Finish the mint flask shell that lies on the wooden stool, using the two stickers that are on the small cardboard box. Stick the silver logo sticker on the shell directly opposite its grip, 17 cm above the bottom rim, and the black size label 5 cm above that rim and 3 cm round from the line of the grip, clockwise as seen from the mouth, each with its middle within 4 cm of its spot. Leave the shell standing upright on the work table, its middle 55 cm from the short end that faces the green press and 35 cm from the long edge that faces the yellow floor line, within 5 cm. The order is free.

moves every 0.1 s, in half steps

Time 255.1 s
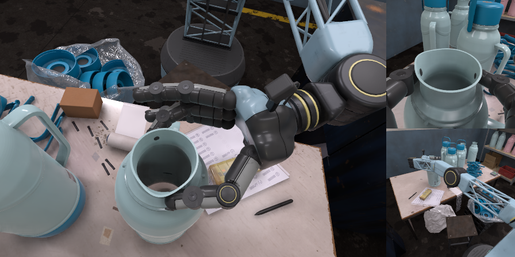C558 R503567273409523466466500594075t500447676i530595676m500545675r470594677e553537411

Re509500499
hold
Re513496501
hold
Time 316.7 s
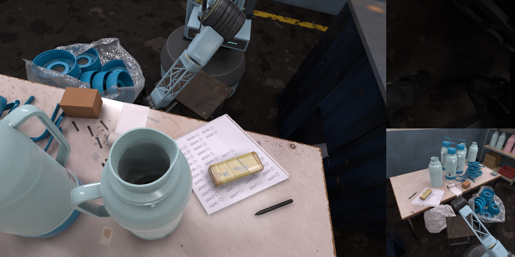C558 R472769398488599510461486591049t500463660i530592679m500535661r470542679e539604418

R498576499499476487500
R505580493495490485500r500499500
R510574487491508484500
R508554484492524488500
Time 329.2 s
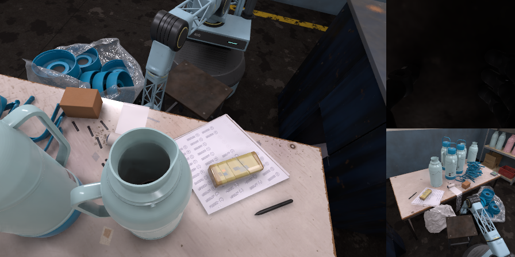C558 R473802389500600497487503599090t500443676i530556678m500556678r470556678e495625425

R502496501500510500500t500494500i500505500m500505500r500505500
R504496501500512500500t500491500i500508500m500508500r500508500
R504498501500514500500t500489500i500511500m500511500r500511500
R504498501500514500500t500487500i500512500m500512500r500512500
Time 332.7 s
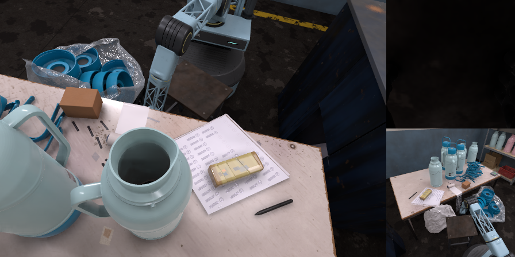C558 R474804389500600500512500599144t500414675i530581677m500581677r470581677e499628422

R502506501t500513501i500487501m500486501r500486501
Rt500512501i500486501m500486501r500485501
Rt500510501i500486501m500486501r500485501
R500508500t500510501i500487501m500486501r500485501
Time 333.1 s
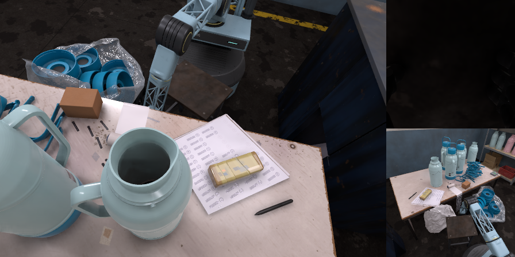C558 R474804389500600500512500599125t500422675i530571678m500570678r470569677e499627422

Rt500510501i500487501m500486501r500485501
R500508500t500511501i500487501m500487501r500486501
Rt500511500i500487500m500487500r500486500
Rt500511500i500488500m500488500r500487500
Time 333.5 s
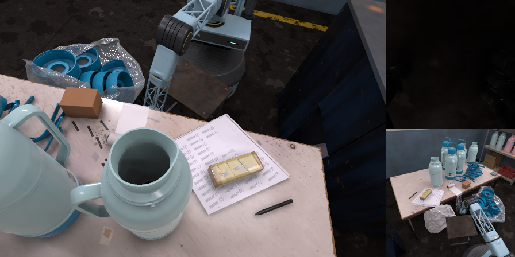C558 R474804389501600501512499599107t500429675i530561678m500560678r470556677e500627422

R501508498t500512500i500488500m500488500r500487500
Rt500512501i500487501m500487501r500487501
Rt500512501i500487501m500487501r500487501
R499508497t500511500i500488500m500488500r500488500
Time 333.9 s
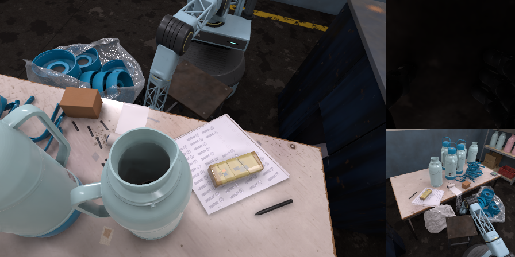C558 R474804389501600501512499599089t500439676i530552678m500551678r470543678e500627422

Rt500511500i500488500m500488500r500488500
Rt500511500i500488500m500488500r500489500
Rt500511500i500488500m500488500r500496500
Rt500512500i500488500m500488500r500496501
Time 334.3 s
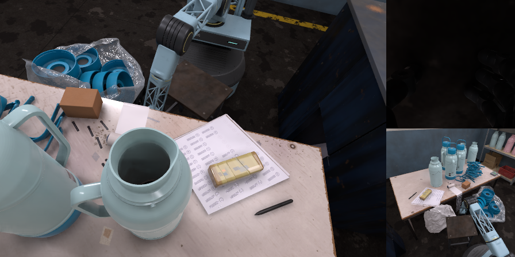C558 R474804389500600501512499599077t500447676i530546679m500547678r470533678e500627422

Rt500512500i500488499m500488499r500497500
Rt500512500i500487499m500488499
Rt500512500i500494500m500487500r500498500
Rt500512500i500496500m500495500
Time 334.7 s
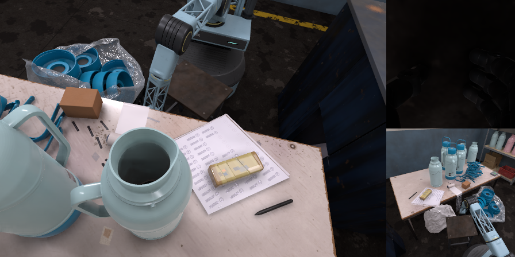C558 R474803388500600500512500599057t500457676i530534678m500537678r470531678e499627422

R501510503t500511499i500497500m500495500
Rt500506499i500497500m500495500
Rt500506499
Rt500505500
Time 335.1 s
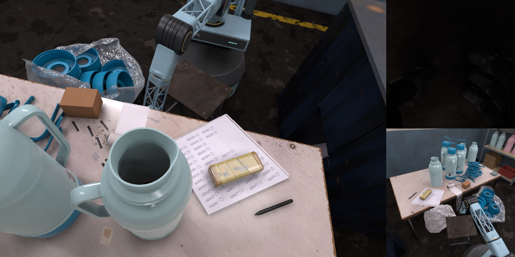C558 R474803389500600500512500599050t500463676i530532678m500537678r470530678e499627422

Rm500495500
Rt500505500i500496500r500497500
Rt500505500i500495500r500496500
Rt500506500i500495500r500496500
Ri500495500r500496500
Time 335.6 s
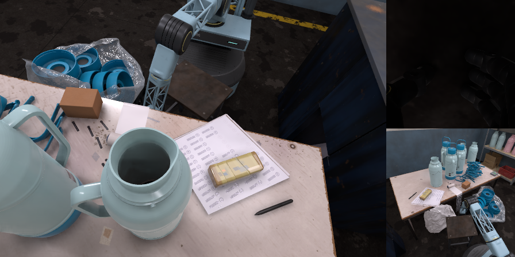C558 R474803388500600500512500599050t500464676i530528678m500537678r470527678e499627422

Ri500495500r500496500
Rt500507499i500495500m500499499r500496500
Ri500495500r500496500
Ri500495500m500499500r500496500
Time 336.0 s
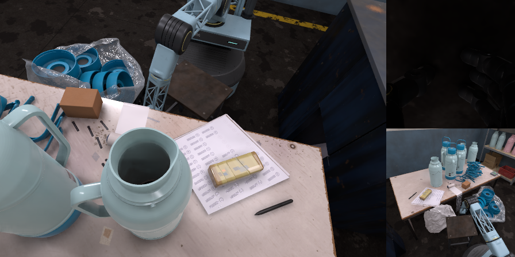C558 R474803388500600499512501599049t500465677i530522678m500538678r470523678e499627423

Ri500495500m500500501r500496500
Ri500495500r500496500
Rt500506499i500495500r500496500
Rt500506500i500495500m500501500r500496501
